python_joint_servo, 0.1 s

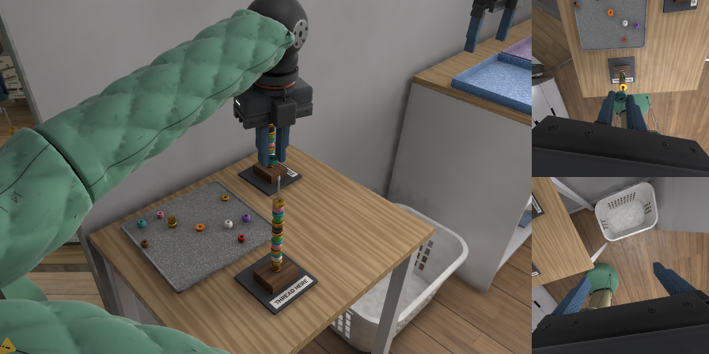R joints -9 123 27 112 -54 91 -147, 594 -441 362, 0 0 -100, 0 -100 0, 110. L joints 116 48 -88 121 115 -99 63, 588 149 299, 0 1 -100, -21 -98 -1, 20. Torso joints 479. Base. Camera 106 528 712, 64 -49 -60, -60 -80 1
right.servo_j([-0.163, 2.140, 0.479, 1.962, -0.951, 1.584, -2.557])
right.gripper.move(0.110)
left.servo_j([2.020, 0.831, -1.539, 2.107, 2.012, -1.723, 1.099])
left.gripper.move(0.020)
torso.move(0.479)
base.move(0.000, 0.000, 0.000)

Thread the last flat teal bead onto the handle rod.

right.servo_j([-0.164, 2.141, 0.479, 1.962, -0.951, 1.583, -2.557])
left.servo_j([2.010, 0.832, -1.541, 2.140, 2.014, -1.704, 1.130])
left.gripper.move(0.018)
